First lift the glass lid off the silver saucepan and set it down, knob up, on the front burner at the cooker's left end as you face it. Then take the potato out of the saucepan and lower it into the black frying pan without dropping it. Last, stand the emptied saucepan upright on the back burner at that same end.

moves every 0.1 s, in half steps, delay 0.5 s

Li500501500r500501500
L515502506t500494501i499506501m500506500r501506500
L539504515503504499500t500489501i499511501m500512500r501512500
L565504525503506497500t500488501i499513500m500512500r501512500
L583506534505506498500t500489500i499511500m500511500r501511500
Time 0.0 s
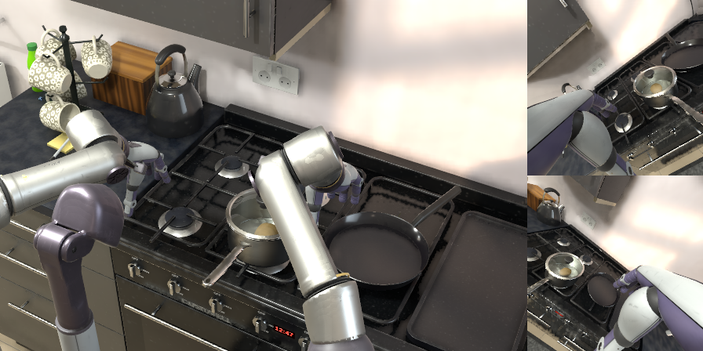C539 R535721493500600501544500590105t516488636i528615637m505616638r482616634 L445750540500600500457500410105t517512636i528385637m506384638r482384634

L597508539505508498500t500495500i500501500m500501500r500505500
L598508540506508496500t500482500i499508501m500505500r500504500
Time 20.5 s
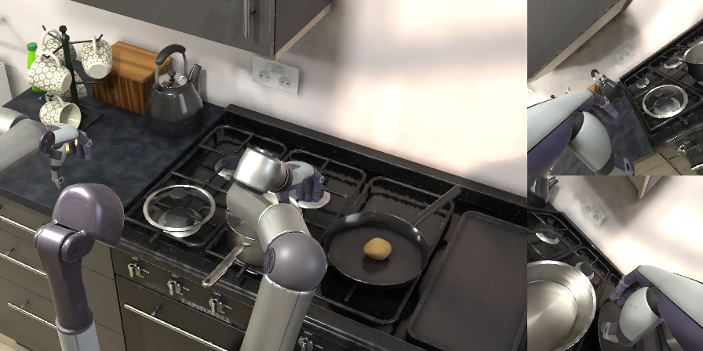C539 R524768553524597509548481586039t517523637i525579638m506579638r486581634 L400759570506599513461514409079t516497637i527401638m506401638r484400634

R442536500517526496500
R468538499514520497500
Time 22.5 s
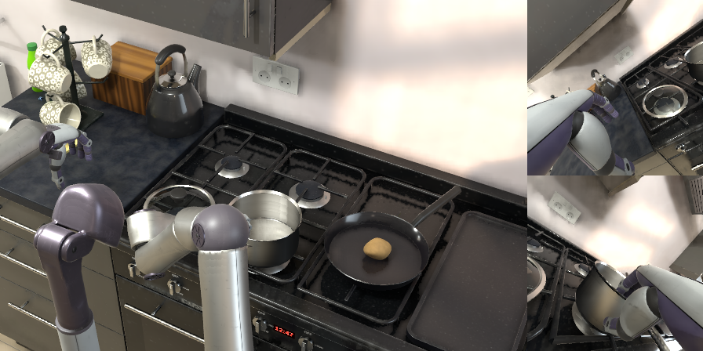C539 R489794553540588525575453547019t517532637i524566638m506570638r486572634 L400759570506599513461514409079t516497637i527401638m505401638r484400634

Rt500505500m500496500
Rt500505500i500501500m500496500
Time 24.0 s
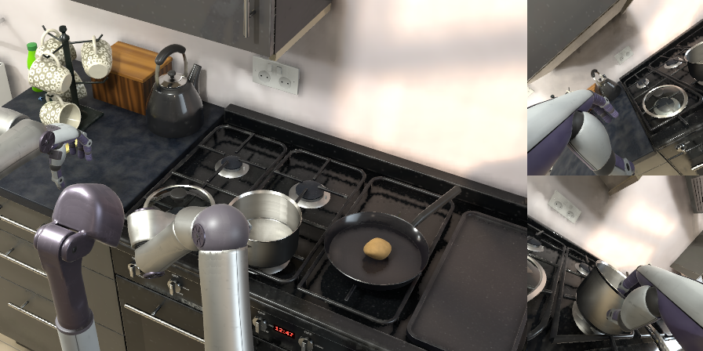C539 R489793553539589524575454547000t517546636i523562637m505560637r487569633 L400759570506599513461514409079t516497637i527401638m506401638r484400634

R485496601503476499500
R484498603503476499500
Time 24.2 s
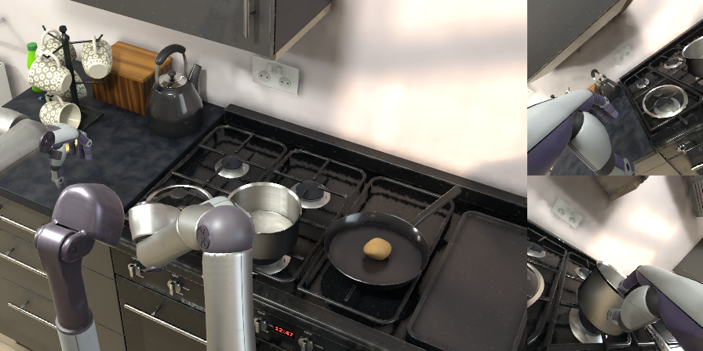C539 R489786554538589526573454551000t517546636i523562637m506560637r487569633 L400759570506599513461514409079t516497637i527401638m506401638r484400634

R485500601503476499500
R487500602502476501500
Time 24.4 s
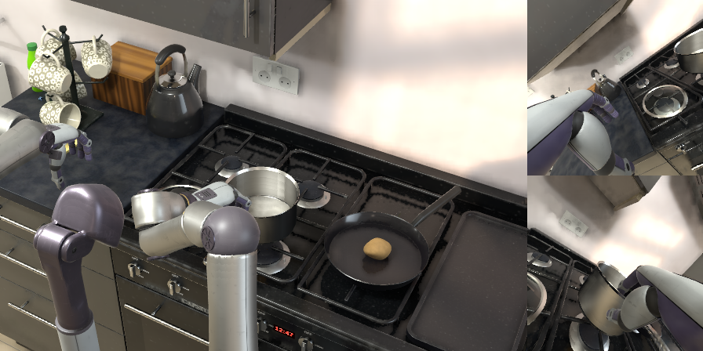C539 R488781561535589529568454557000t517546636i523562637m505559637r487568633 L400759570506599513461514409079t516497637i527401638m506401638r484400634

R487500602502476501500
R486500604503476499500
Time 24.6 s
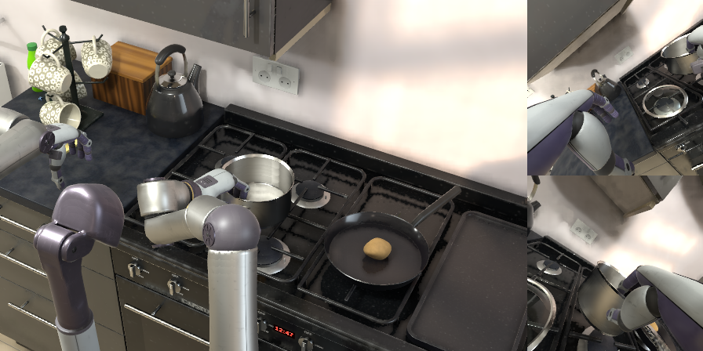C539 R486781575532589532562455565000t517546636i523562637m506560637r487568633 L400759570506599513461514409079t516497637i527401638m505401638r484400634

R486500604504476500500
R485498601504476500500
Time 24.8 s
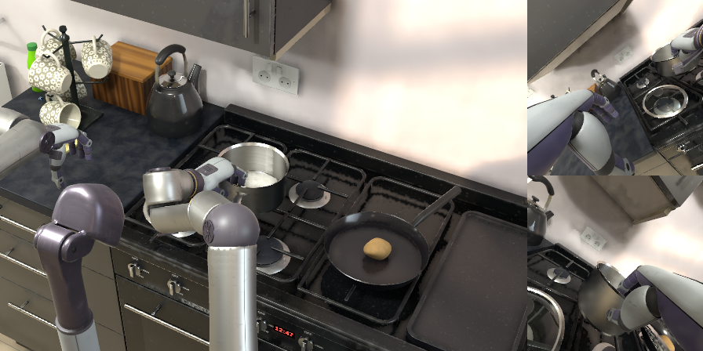C539 R485781583530589533557455569000t517546636i523562637m506560637r487568633 L400759570506599513461514409079t516497637i527401638m505401638r484400634

R486500599504476500500
R487508591504478500500
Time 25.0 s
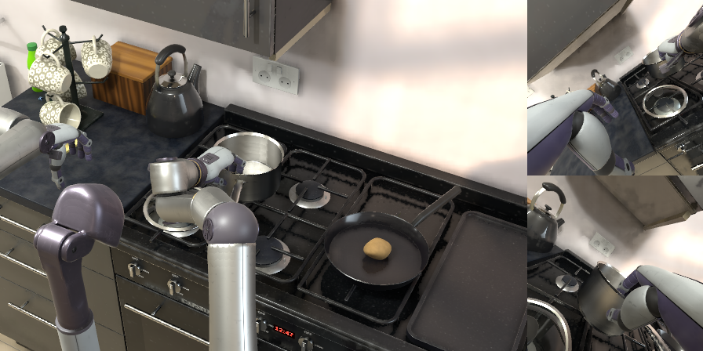C539 R484781594526590535552457574000t517546636i523562637m506560637r487568633 L400759570506599513461514409079t516497637i527401638m505401638r484400634

R491518580503482499500
R493530553504488500500
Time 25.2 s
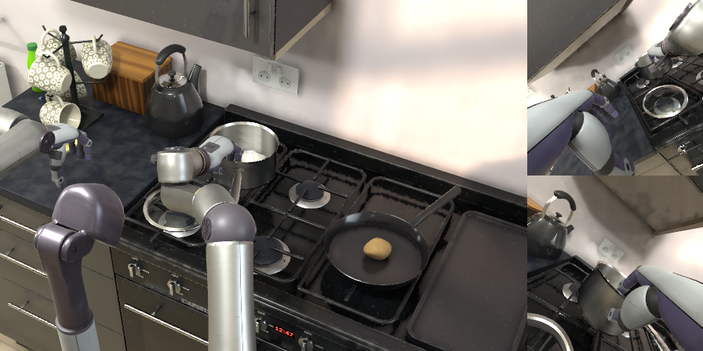C539 R482782608522590537543457579000t517546636i523562637m506560637r487568633 L400759570506599513461514409079t516497637i527401638m505401638r484400634

R495542524
R499536508
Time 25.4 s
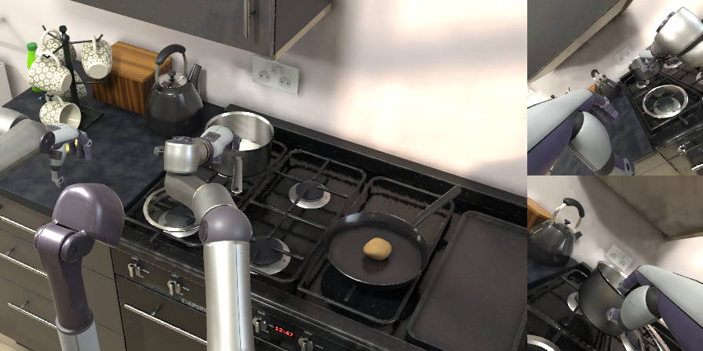C539 R480782619518590539536457583000t517546636i523562637m505560637r487568633 L400759570506599513461514409079t516497637i527401638m506401638r484400634

R497524503t503530485i499484493r500496499
R497514501
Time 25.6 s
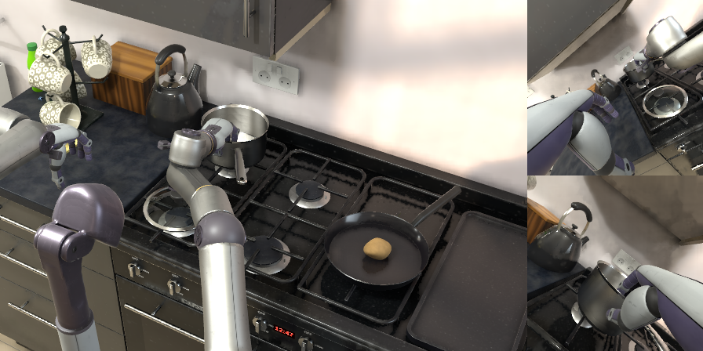C539 R479784625516591539532458585000t517546636i523562637m505560637r487568633 L400759570505599513461514409079t516497637i527401638m505401638r484400634

R499512502
R501508503
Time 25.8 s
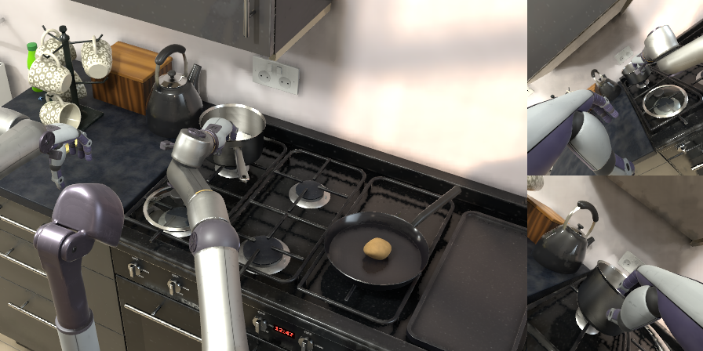C539 R479788630514590540529457586000t517546636i523562637m506560637r487568633 L400759570506599513461514409079t516497637i527401638m505401638r484400634

hold
hold
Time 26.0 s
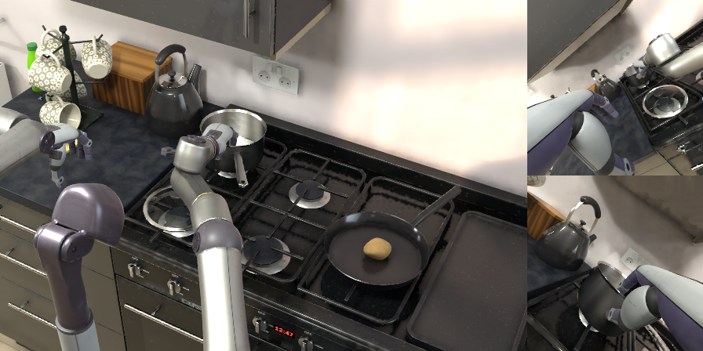C539 R479792630514590541529457585000t517546636i523562637m505559637r487568633 L400759570506599513461514409079t516497637i527401638m505401638r484400634

R500496500
hold
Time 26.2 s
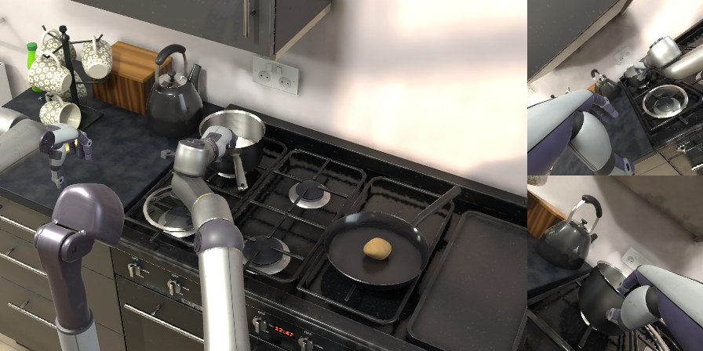C539 R478794630514590541529456585000t517546636i523562637m505559637r487567633 L400759570506599513461514409079t516497637i527401638m505401638r484400634

R500498500503500499500
hold
R500496500
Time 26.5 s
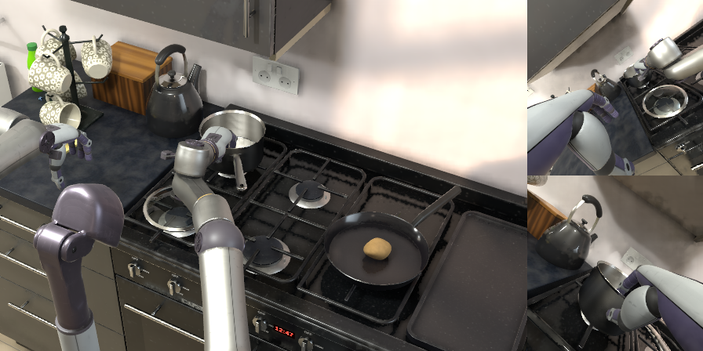C539 R478794630514590542529456585000t517546636i523562637m505559637r487567633 L400759570506599513461514409079t516497637i527401638m506401638r484400634

hold
hold
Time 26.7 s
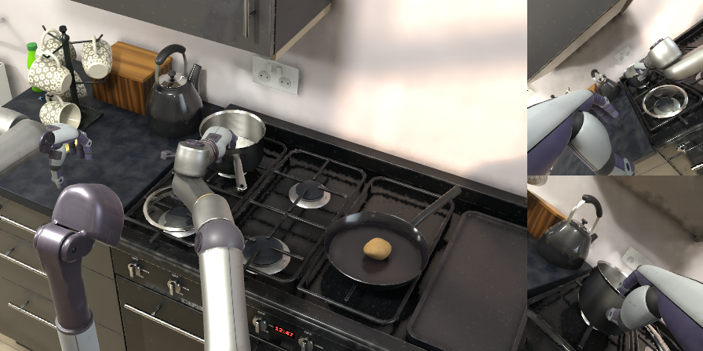C539 R478794630514590541529456585000t517546636i523562637m506559637r487567633 L400759570506599513461514409079t516497637i527401638m506401638r484400634

hold
R500496500
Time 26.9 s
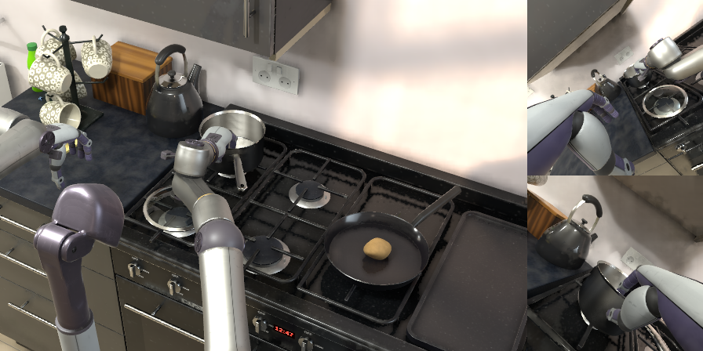C539 R478794630514590542528456585000t517546636i523562637m506559637r487567633 L400759570506599513461514409079t516497637i527401638m506401638r484400634

Rt502529485r500496499
hold
hold
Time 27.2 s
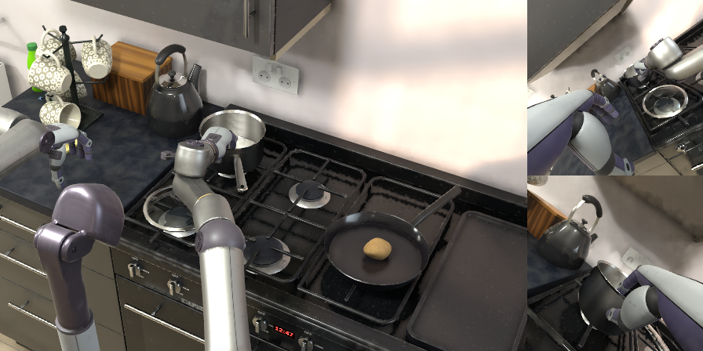C539 R478794630514590542529456585000t517546636i523562637m506559637r487567633 L400759570506599513461514409079t516497637i527401638m506401638r484400634

R500500500500500500500t502525488i499486494m500492496
R499502502t500511496i500494498m500497498r500499499
R500506504t500499500i500501500m500501500r500501500
R500508504t500499500i500501500m500501500
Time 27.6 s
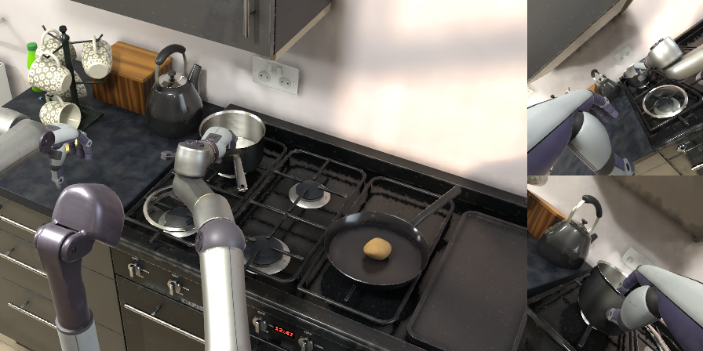C539 R478794630514590542528456585000t517546636i523562637m506559637r487567634 L400759570506599513461514409079t516497637i527401638m505401638r484400634

Rt500499500i500502500m500502500r500502500
Rt500499500i500502500m500502500r500503500
Rt500496500i500505500m500505500r500505500
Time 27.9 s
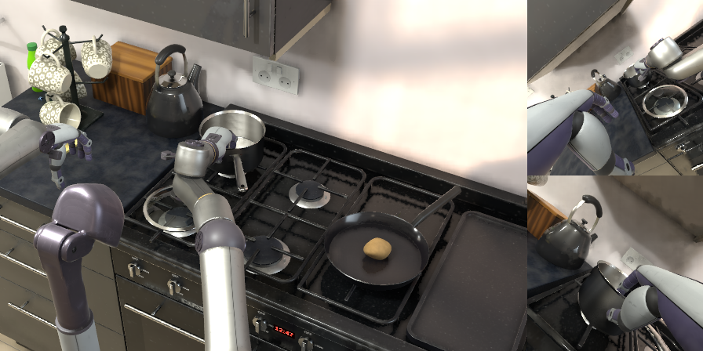C539 R478794630514590541529456585000t517546636i523562637m506559637r487567634 L400759570506599513461514409079t516497637i527401638m505401638r484400634

Rt500487500i501511501m500511501r499510500
Rt500478500i502516501m500514501r499512500
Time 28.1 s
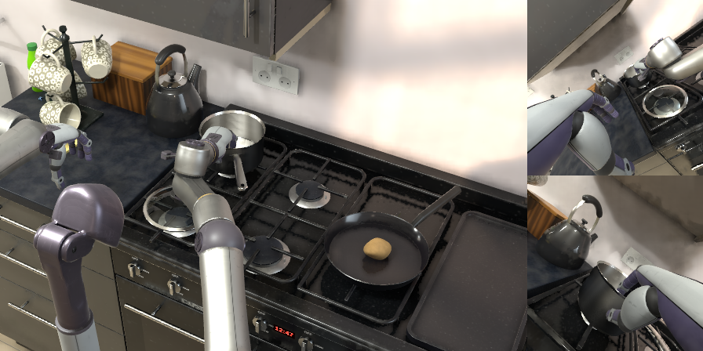C539 R478794630514590542529456585000t517544636i523562637m506560637r487568633 L400759570506599513461514409079t516497637i527401638m506401638r484400634

Rt500479500i502518501m500517500r499513500
Rt500488500i501511500r499510500
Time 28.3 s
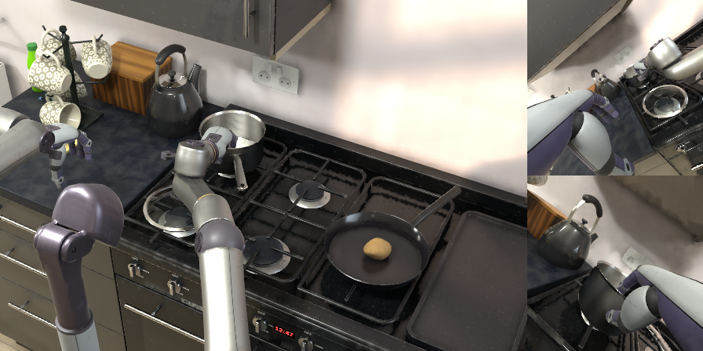C539 R478794630514590542529456585003t517543636i524564637m506561637r487569633 L400759570506599513461514409079t516497637i527401638m506401638r484400634

Ri500504500r500504500
Ri500499500r500499500
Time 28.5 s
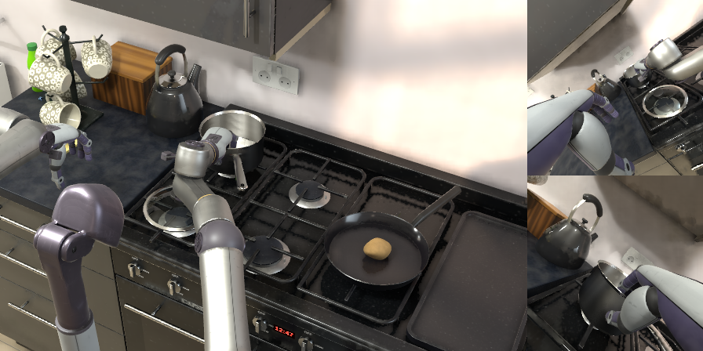C539 R479795630514590542529456585008t517541636i524567637m506564637r486572633 L400759570506599513461514409079t516497637i527401638m506401638r484400634

Rr500497500
hold
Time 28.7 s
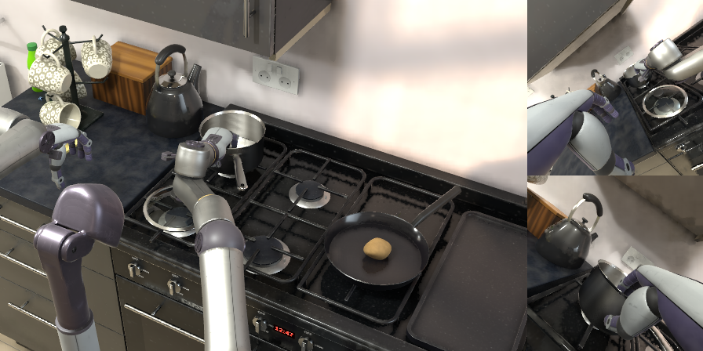C539 R479795630514590542529456585025t517531637i525575638m505572638r486579634 L400759570506599513461514409079t516497637i527401638m505401638r484400634

hold
R500498500
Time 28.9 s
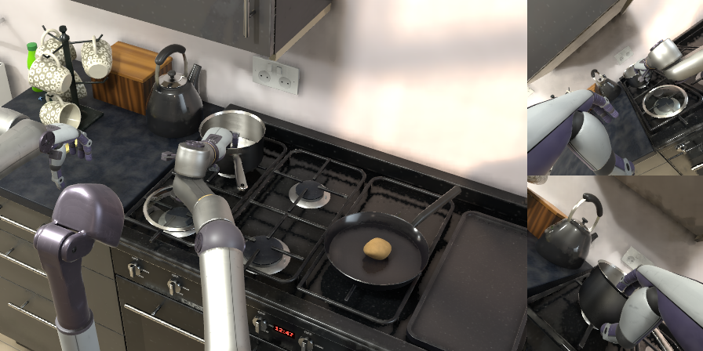C539 R479795631514590542529456585048t517519636i526585638m505583638r485587634 L400759570506599513461514409079t516497637i527401638m506401638r484400634

R500496500
R500494500
R500476496500498500500
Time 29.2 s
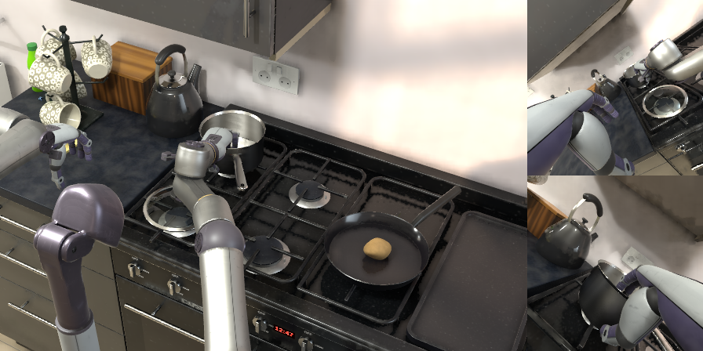C539 R479795630514590542528456585048t517519637i525584638m506584638r485585634 L400759570506599513461514409079t516497637i527401638m505401638r484400634

R497454490502496501500
R493430480504494500500
R491416469503494499500
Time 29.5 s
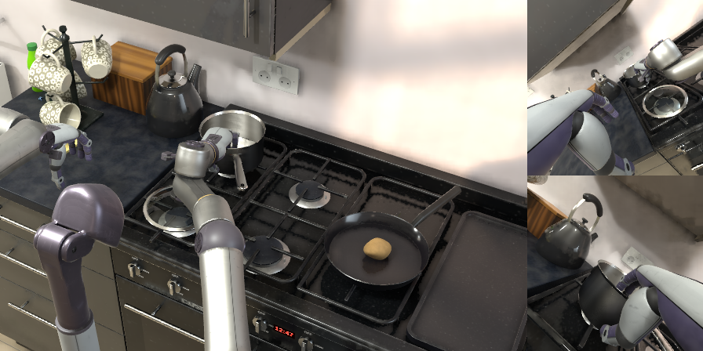C539 R479794630514590542529456585048t517519637i525584638m505584638r485584634 L400759570506599513461514409079t516497637i527401638m506401638r484400634

R483420449496498500500
R476438429490502503500
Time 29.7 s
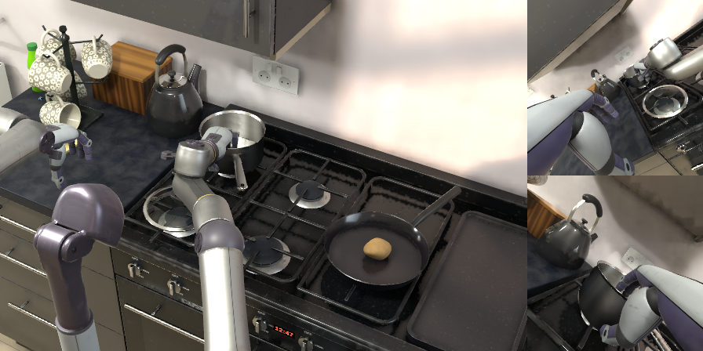C539 R478792630514590542528456585048t517519637i525584638m505584638r485584634 L400759570506599513461514409079t516497637i527401638m505401638r484400634

R471448418488504504500
R472450417486504503500
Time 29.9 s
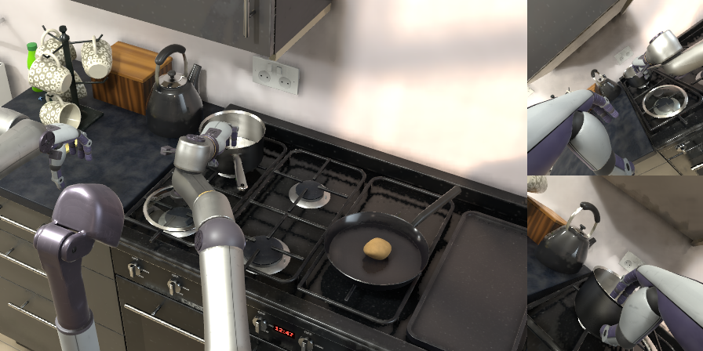C539 R478787629513589543527455585048t517519637i525584638m506584638r485584634 L400759570506599513461514409079t516497637i527401638m505401638r484400634

R476460429486504503500
R482470446490504503500
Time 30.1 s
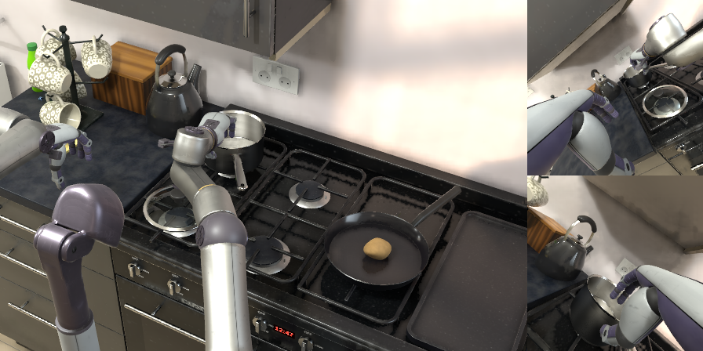C539 R477778625513589544525454585048t517519637i525584638m505584638r485584634 L400759570506599513461514409079t516497637i527401638m506401638r484400634

R490486470493502502500
R495494490
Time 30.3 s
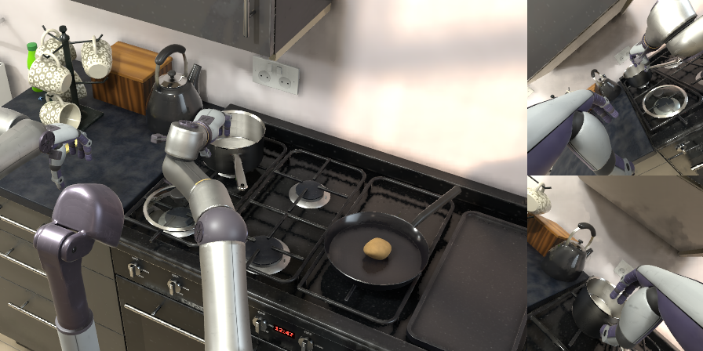C539 R473770614512591539527459587048t517519637i525584638m505584637r485584634 L400759570506599513461514409079t516497637i527401638m505401638r484400634

hold
hold
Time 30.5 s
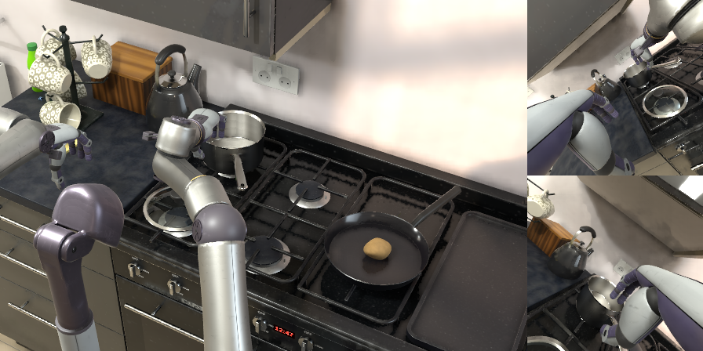C539 R470766606511593535529463588048t517519637i525584638m506584637r485584634 L400759570506599513461514409079t516497637i527401638m506401638r484400634

R500500500
hold
